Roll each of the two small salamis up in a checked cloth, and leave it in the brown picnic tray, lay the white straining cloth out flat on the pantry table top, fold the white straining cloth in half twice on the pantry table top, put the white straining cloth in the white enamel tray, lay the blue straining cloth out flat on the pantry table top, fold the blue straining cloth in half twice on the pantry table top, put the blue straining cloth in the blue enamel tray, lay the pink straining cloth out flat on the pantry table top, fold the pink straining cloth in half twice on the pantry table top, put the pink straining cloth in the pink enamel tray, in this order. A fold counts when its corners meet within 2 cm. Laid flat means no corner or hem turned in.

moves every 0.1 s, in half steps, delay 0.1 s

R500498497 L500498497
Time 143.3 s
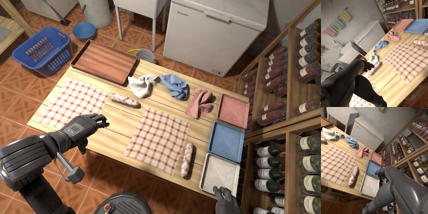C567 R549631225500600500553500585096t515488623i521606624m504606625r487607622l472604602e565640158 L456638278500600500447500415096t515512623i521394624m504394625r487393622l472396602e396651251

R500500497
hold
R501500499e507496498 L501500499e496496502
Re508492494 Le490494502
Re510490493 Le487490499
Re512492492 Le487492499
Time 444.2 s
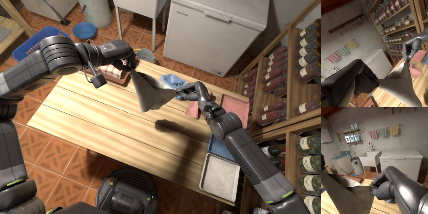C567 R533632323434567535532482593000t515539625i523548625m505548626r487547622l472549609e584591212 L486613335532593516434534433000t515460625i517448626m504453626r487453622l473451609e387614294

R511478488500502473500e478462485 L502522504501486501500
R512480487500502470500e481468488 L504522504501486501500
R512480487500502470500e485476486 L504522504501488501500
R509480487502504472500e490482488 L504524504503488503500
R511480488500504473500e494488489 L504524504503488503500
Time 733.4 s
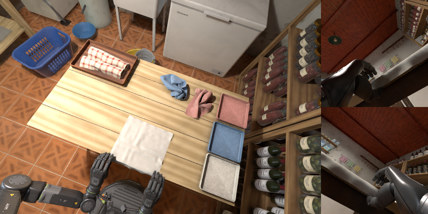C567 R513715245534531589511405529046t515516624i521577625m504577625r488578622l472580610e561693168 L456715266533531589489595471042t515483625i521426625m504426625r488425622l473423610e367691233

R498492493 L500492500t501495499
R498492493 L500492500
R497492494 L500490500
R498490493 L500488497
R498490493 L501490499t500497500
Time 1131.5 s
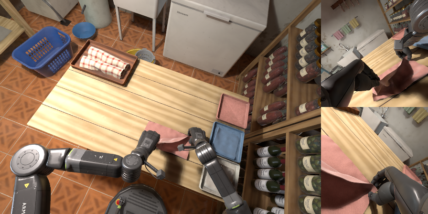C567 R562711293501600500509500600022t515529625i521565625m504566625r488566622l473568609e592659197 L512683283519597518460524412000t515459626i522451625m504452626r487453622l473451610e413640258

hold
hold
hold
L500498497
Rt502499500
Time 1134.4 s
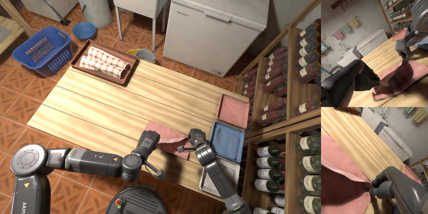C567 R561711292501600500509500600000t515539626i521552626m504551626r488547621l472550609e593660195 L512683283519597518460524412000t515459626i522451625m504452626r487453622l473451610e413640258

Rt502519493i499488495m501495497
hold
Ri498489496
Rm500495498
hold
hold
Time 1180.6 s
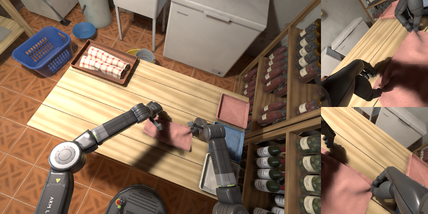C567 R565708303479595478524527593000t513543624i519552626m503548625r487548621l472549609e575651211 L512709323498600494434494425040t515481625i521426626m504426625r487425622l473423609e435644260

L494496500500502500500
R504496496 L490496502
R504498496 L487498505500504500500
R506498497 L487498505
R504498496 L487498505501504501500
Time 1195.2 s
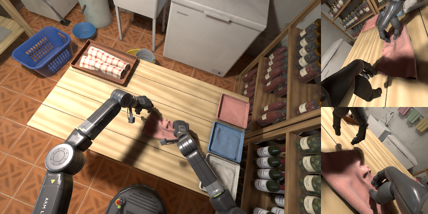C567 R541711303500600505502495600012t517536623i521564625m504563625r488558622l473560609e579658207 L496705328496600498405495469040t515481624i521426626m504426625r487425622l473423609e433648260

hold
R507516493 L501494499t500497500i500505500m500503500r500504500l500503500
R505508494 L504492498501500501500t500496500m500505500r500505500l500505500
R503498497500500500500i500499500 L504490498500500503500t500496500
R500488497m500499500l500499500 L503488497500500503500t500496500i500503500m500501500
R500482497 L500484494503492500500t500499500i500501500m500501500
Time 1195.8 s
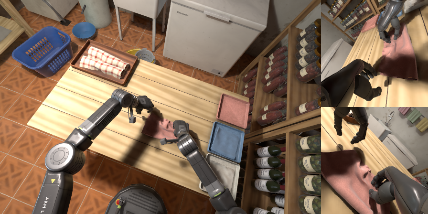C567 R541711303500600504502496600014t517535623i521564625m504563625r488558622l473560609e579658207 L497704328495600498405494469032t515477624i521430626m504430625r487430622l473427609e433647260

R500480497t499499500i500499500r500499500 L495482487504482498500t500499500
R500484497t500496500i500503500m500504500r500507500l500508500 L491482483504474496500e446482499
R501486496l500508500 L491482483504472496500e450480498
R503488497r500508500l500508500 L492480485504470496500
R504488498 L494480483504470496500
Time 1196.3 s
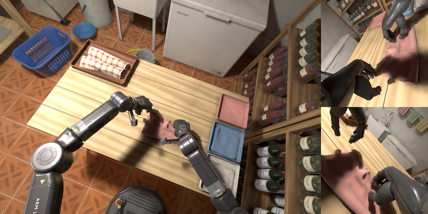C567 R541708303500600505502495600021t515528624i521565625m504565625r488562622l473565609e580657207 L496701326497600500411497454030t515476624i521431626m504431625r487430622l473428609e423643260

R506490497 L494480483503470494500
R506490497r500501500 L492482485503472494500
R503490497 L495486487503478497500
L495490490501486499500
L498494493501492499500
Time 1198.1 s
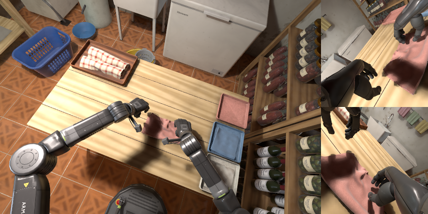C567 R542705303499600505499495600027t515526624i521567625m504568625r488568622l473570609e581656207 L494696323501600503428503431030t515476624i521431626m504431625r487430622l473428609e413639258

R510488495499474499500 L537512513503494497500
R510490495500472500500 L539510514504494498500
R510488495500472500500 L539512514504494498500
R508488497500470500500 L539512514503492497500
R508488497500470500500 L539514514504492496500
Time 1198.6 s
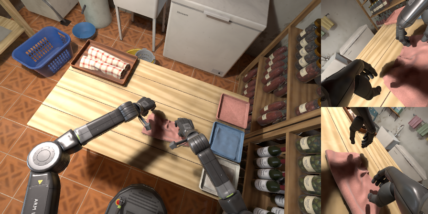C567 R544703303499600505476495597030t515524624i521569625m504569625r488570622l473571609e584654205 L504700327503600505432506427030t515476624i521431626m504431625r487430622l473428609e422642260

R508492497500470500500 L530512512506494497500
R508496497500470500500 L521512506504494498500
R506500497500470500500 L516512506504494498500
R504502496500468500500 L514514505503494497500
R504502496500468500500 L512514505501494499500e524504500
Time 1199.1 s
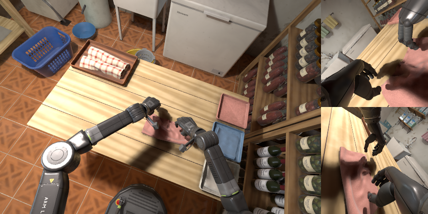C567 R546702303498600504451495587030t515524624i521569625m504569625r488570622l473571609e583654206 L510704330505600508436509424030t515476624i521431626m504431625r487430622l473428609e430645260

R504502496500468500500 L513514504501492499500
R506502497500468500500 L512512505504492498500
R503502497500468500500 L511516502
R503502497501470499500 L504516501501498499500
R500504497501470499500 L501514499
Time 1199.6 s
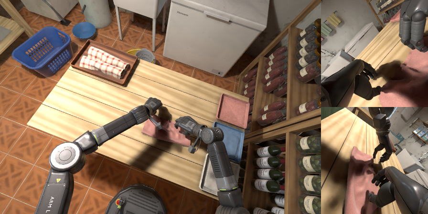C567 R547703302497600503430495572030t515524624i521569625m504569625r488570622l473571609e578654209 L513708331505599510440511421030t515476624i521431626m504431625r487430622l473428609e435646260

R500504497500476500500 L500510497
R500500497500484500500 L500506497
R500498497500492500500
L500504497
hold
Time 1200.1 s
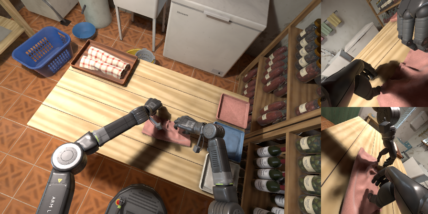C567 R547704302496600503418495557030t515524624i521569625m504569625r488570622l473571609e571652213 L514710332506599510440512421029t515475624i521431626m504431625r487430622l473428609e435648260

hold
hold
L496504499
L493504499
L487504499
L484504499t500501500
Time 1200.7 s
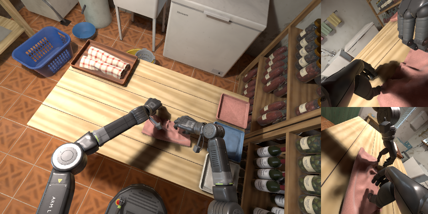C567 R547705302496600503418495558030t515524624i521569625m504569625r488570622l473571609e571652213 L513710332506599510440512421029t516475624i521431626m504431625r487430622l473428609e435648260

L481502496
L484502494t499503501
L486500492
L490500493t499504501
Lt499504501
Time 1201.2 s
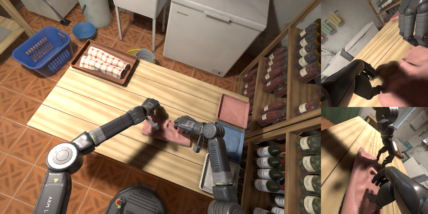C567 R547704302496600503418495558030t515524624i521569625m504569625r488570622l473571609e571652213 L510710332506599510441512421028t516474624i521431626m504431625r487430622l473428609e432648260

hold
Lt499504501
Lt499504500
hold
L497498497t499508500i500495500m500496500r500495500l500496500
L498488496500500503500t500512500i500492500m500492500r500492500l500492500
L498480496500498503500t500513500
L497476492500494503500t500506500
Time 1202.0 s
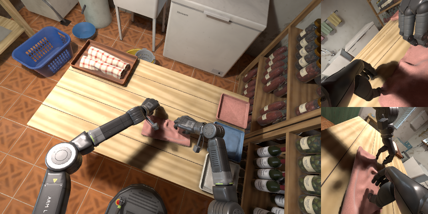C567 R547705302496600503418495558030t515524624i521569625m504569625r488570622l473571609e571652213 L509710331505599510440511420039t514482625i521427626m504427625r487426622l473424609e431647260

L494480486499486501500t500499500
L491488481497478500500t501496500
L489496479497472500500e497490503
L489500479496470502500t500498500
L489498479496468502500
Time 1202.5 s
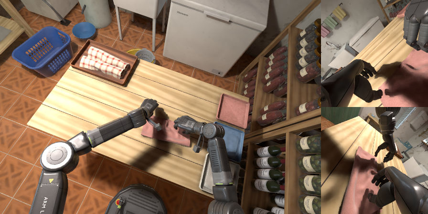C567 R547705302496600503418495558030t515524624i521569625m504569625r488570622l473571609e571652213 L508707328503600509452509413047t515485625i521423626m504423625r487422622l473420609e429644260

R501496496 L489496476496470502500t500499500
L489498476496470502500
L488498478494470500500
L488500478494470500500
L488498478496470502500
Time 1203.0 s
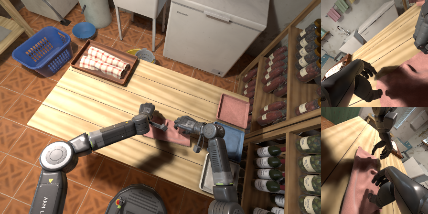C567 R547704302496600503418495558030t515524624i521569625m504569625r488570622l473571609e571653213 L504707323500600505478505403046t515484625i521423626m504423625r487422622l473420609e429644260

L488498478496470502500
L491498478496470502500
L489500479496472502500
L489504479496474502500e511498500
L491508483496480502500
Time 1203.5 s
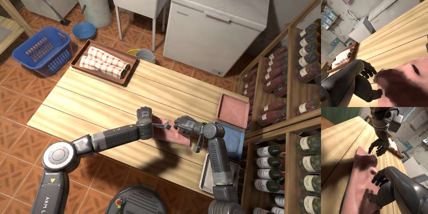C567 R547704302496600503418495558030t515524624i521569625m504569625r488570622l473571609e571653213 L501707318499600502504502400046t515484625i521423626m504423625r487422622l473420609e431645260

L494510489
L495510493
hold
hold
hold
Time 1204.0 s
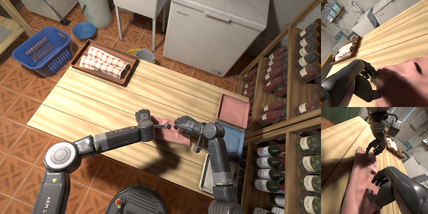C567 R547704302496600503418495558030t515524624i521569625m504569625r488570622l473571609e571652213 L500710316498600500513500401046t515484625i521423626m504423625r487422622l473420609e432645260

hold
hold
L499496499
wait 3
L500502497
L498506496
L498510496499500499500
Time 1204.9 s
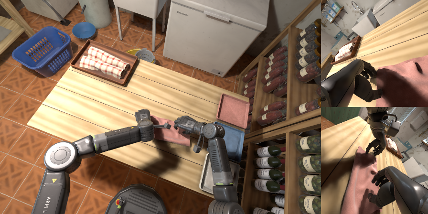C567 R547704302496600503418495558030t515524624i521569625m504569625r488570622l473571609e571652213 L499710316498600500513500401046t515484625i521423626m504423625r487422622l473420609e431645260

L498508496
hold
hold
L498502496499504501500t500506500i501494500m500495500r500495500l500495500
L497502494499508501500t500510500i501490499m500492500r500492500l500493500
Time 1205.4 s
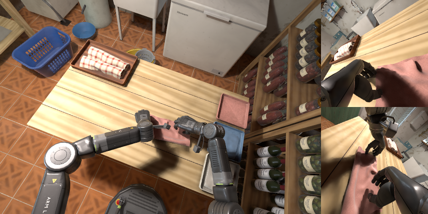C567 R547704302496600503418495558030t515524624i521569625m504569625r488570622l473571609e571652213 L499711315499600499513499401046t515484624i521423626m504423625r487422622l473420609e431646260

L495502493500512500500t500511499i501489499
L495502493500514500500t500509499i500491499
L495500493500514500500i500494500m500499500l500499500
L495500493500516500500
L494500495500516500500t500501500i500499500
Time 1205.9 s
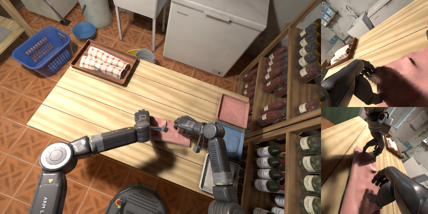C567 R547704302496600503418495558030t515524624i521569625m504569625r488570622l473571609e571652213 L498711314499600499502499400067t515495624i521411625m504415625r487415622l473413609e428646260

L494500495500516500500t500495501i500503500m500501500r500505500l500504500
L497500494500512500500t500489501i500507501m500502500l500505500
L498500496500508500500t500483500i500510501m500504500
Lr500502500l500502500
Lt500491499i500506499m500504499r500503500l500503500
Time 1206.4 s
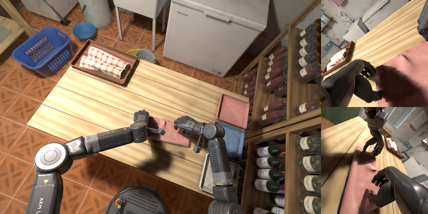C567 R547704302496600503418495558030t515524624i521569625m504569625r488570622l473571609e571652213 L498711314499600499492499400052t516485624i521418626m504418625r487419622l473418609e424646260

Li500505499m500505499r500506500l500506500
L500500497t500499500m500505500r500507500l500507500
Lt500501500
L500500497i500502500r500504500l500503500
Lm500501500l500502500
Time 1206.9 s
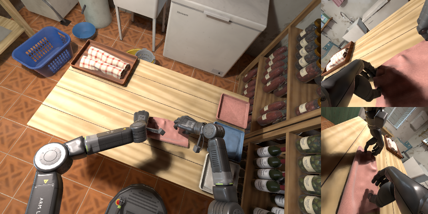C567 R547704302496600503418495558030t515524624i521569625m504569625r488570622l473571609e571652213 L498711314499600499491499400041t516480624i521423625m504424625r487427622l473425609e424646260

hold
L501492499500500503500r500501500
L503484497500502503500m500501500l500501500
L503474497503506503500e500482503
L501466493506508500500r500501500
L498462490506512497500t499506501i500495501m500495501r500491500l500490500
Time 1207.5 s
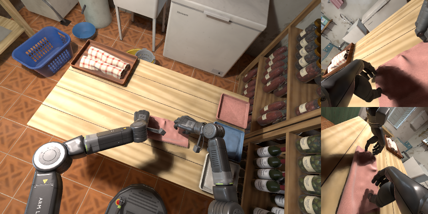C567 R547705302496600503418495558030t515524624i521569625m504569625r488570622l473571609e571652213 L498708314497600500489500401041t516481624i521424625m504425625r487429622l473427609e424644260

L495464487506512497500t499511501i500491501m500490501r500486500l500485500
L497472489504510498500m500491500
L498480490503508500500t500506500
L500488494
Lr500499500
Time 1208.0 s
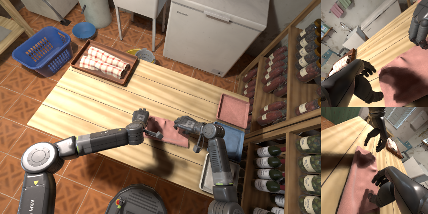C567 R547704302496600503418495558030t515524624i521569625m504569625r488570622l473571609e571652213 L497701312499600504480504402060t515491625i521416626m504415625r487416622l473412609e419641259

hold
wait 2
R506498497500506500500t500501500r500497500l500497500 L504500496500498500500t500495500i500504500m500505500r500505500l500505500
R508496497499514499500t501507499i500497500m500498500 L508504497500496500500
R511496497499524499500t500503500i500498500l500498500 L513508495500494500500l500505500
R513496498499528499500t500505499i500498499 L514508497501492499500m500501500
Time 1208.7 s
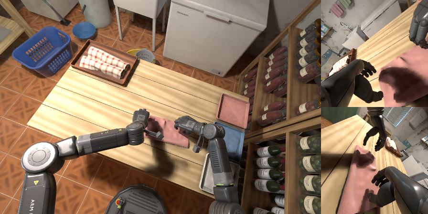C567 R548704302497600502421496561028t515526624i521569625m504569625r488567622l473569609e573653212 L498702312499600504481503402055t515488625i521418626m504419625r487418622l473416609e419641259

R515496498499530499500t501512497i500494498m500496499e531498485 L515508495501492499500t500493499i500503499m500502499
R515494498499530499500t500501500i500499500m500499500 L515508495500492500500t500499500i500501500m500501500
R515494498500530497500t500505499i500497500m500498499 L514508497500492500500t500494500i500504500m500502500
R515494498499530499500t499492502i500503501m500501500 L514508497500492500500t500502500i500499500m500500501
R513498498497530497500 L514508497500494500500t500502500
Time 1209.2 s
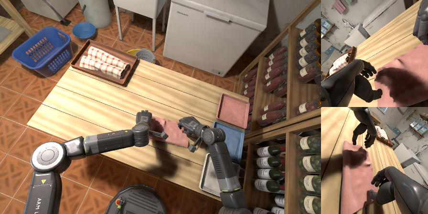C567 R552704303499600501440498580017t516533623i521564625m504565625r488567622l473569609e581653208 L502704311499600504488504401047t515484624i521421626m504421625r487420622l473418609e424643260

R508502500497530497500m500501501 L513510495500496500500m500499500
R506506503497530497500 L510510495
R503508503494530497500 L507510495501498501500
R500510503493530499500 L508508494
R501512501494528497500 L507508495
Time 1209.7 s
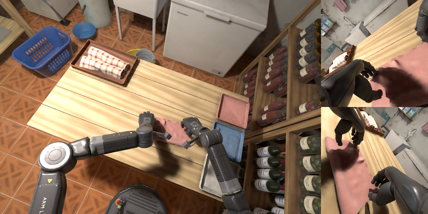C567 R554705303501600499460501592024t515527624i521566625m504566625r488567622l473569609e583652207 L504707311499600504492504400050t515485624i521420625m504421625r487420622l473418609e428645260

R501514501494524497500 L506510497e508500500
R500516500496518499500 L504514496
R499516499499510499500 L503510497
R500514497 L503508497
R500506497 L501504499
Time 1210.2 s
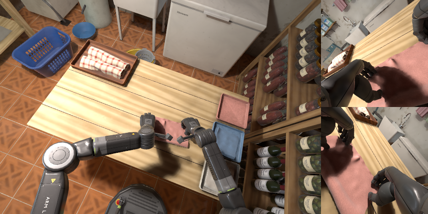C567 R554709304501600493481507598024t515527624i521566625m504566625r488567622l473569609e580652208 L506711310498600504492504400050t515485624i521420625m504421625r487420622l473418609e430646260

R500502497500500500500
hold
Lt502500500
hold
R501498499
R506498497
